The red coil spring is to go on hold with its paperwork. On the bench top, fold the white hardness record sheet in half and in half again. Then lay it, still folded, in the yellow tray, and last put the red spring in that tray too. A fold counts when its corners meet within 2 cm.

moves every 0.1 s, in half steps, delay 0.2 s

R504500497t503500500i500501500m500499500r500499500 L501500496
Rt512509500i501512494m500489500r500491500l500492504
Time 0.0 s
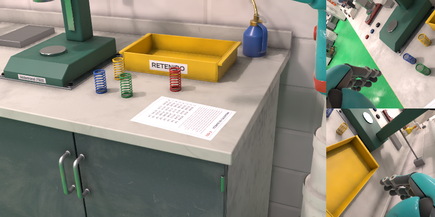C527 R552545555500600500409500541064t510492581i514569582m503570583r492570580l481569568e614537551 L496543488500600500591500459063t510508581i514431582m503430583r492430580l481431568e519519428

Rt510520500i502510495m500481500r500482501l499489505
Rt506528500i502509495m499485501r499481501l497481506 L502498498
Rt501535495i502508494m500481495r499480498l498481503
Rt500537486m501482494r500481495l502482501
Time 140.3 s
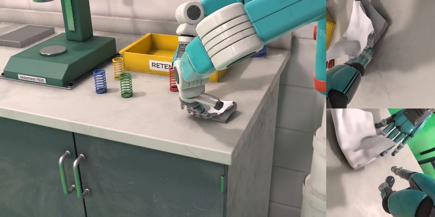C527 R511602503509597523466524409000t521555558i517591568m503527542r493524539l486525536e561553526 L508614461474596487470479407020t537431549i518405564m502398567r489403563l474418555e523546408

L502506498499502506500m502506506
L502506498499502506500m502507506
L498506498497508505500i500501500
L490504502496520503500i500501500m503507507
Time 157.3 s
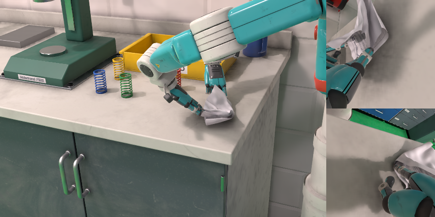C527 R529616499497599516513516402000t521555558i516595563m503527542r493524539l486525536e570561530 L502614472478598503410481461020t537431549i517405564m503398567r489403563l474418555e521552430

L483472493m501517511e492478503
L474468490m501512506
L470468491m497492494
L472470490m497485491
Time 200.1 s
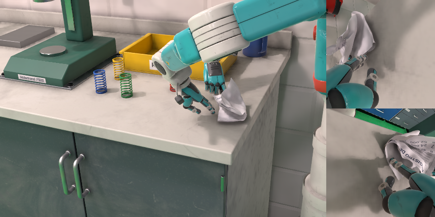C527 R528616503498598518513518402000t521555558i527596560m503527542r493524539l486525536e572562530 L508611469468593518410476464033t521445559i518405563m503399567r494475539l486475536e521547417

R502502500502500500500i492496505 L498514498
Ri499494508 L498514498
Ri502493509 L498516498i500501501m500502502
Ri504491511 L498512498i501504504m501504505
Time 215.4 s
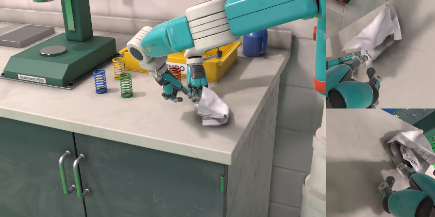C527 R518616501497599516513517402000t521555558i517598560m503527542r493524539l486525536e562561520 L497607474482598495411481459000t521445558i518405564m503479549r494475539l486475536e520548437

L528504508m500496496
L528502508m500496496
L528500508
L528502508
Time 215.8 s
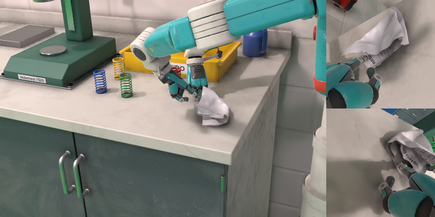C527 R518616501497599516513517402000t521555558i517598560m503527542r493524539l486525536e562561520 L501608476483598493410482461000t521445558i518405564m503476544r494475539l486475536e520549437

L528502508
L521500505
hold
L506498499
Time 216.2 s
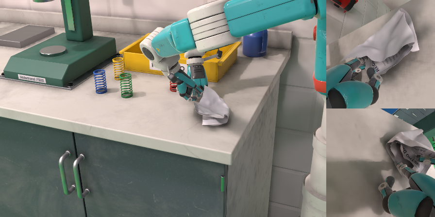C527 R518616501497599516513517402000t521555558i517598560m503527542r493524539l486525536e562561520 L507608478483598493410482461000t521445558i518405564m503474542r494475539l486475536e520549435

hold
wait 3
L502500498
L501500496
hold
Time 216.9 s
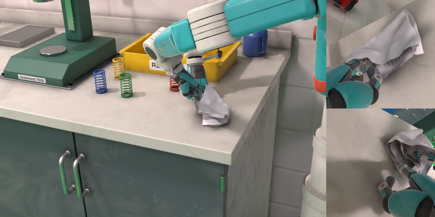C527 R518616501497599516513517402000t521555558i517598560m503527542r493524539l486525536e562561520 L507608478483598493410482461000t521445558i518405564m503474542r494475539l486475536e520549435

hold
hold
R504504499 L508502497
R504506501 L512506496e501498504
L512508498
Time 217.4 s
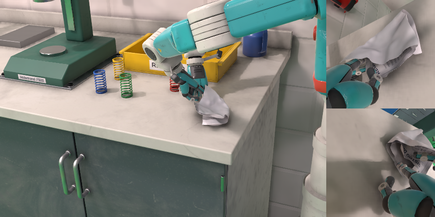C527 R518616502497599516513517402000t521555558i517598559m503527542r493524539l486525536e562561520 L507609478483598493410482461000t521445558i518405564m503474542r494475539l486475536e520549435

L510508498
L510510498
L510510498
L510510498
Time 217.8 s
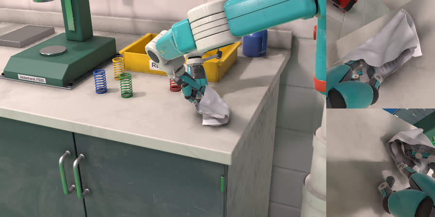C527 R518617502497599516513516402000t521555558i517599559m503527542r493524539l486525536e562561520 L509611478483598493410482461000t521445558i518405564m503474542r494475539l486475536e520549435

L512508500
L514506500
L514506500
hold
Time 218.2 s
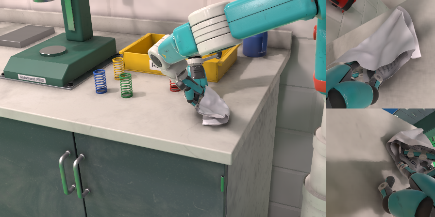C527 R518617502497599516513516402000t521555558i517599559m503527542r493524539l486525536e562561520 L510613478483598493410482461000t521445558i518405564m503474542r494475539l486475536e521550435

hold
hold
L508498499
L512500500
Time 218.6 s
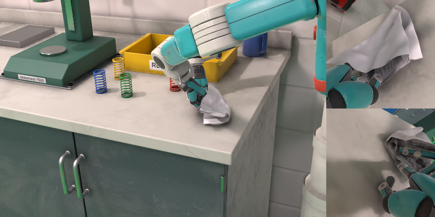C527 R518617502497599516513516402000t521555558i517599559m503527542r493524539l486525536e562561520 L511614478483598493410482461000t521445558i518405564m503474542r494475539l486475536e521551435

L514500500
L514502500
L508506499
L504510497
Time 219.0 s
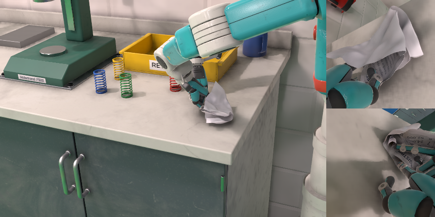C527 R518617502497599516513516402000t521555558i517599559m503527542r493524539l486525536e562561520 L513614478483598493410482461000t521445558i518405564m503474542r494475539l486475536e521551434

L502512498
L500512498
hold
L504506499
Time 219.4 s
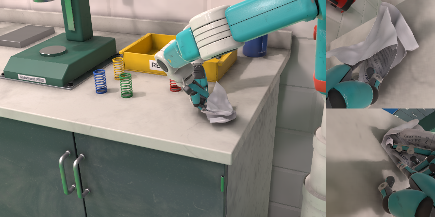C527 R518617502497599516513516402000t521555558i518599559m503527542r493524539l486525536e562561520 L513616478484599494410483460000t521445557i517402560m503474542r494475539l486475536e521552435

hold
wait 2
L504498499
L504494499
L504490499
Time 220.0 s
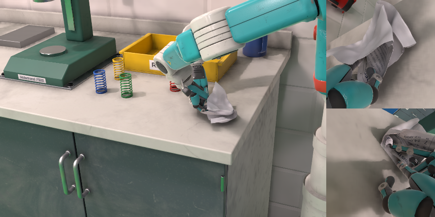C527 R518617502497599516513516402000t521555558i518599559m503527542r493524539l486525536e562561520 L513616478485599494410484460000t520445557i517402560m503474542r494475539l486475536e522552435

L504488499
L506488499
L508490499
L512494500500500500500
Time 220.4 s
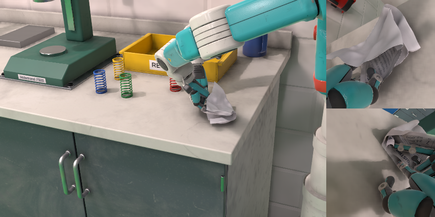C527 R518617502497599516513516402000t521555558i518599558m503527542r493524539l486525536e562561520 L513614478484598493410482461000t521445558i517405564m503474542r494475539l486475536e521551434

L514496502
L516498501
L516500501
L514504500
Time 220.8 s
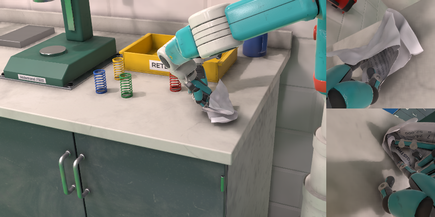C527 R518617502497599516513516402000t521555558i518599558m503527542r493524539l486525536e562561520 L515613478484598493410482461000t521445558i517406565m503474542r494475539l486475536e521551433

L514506500
hold
hold
hold
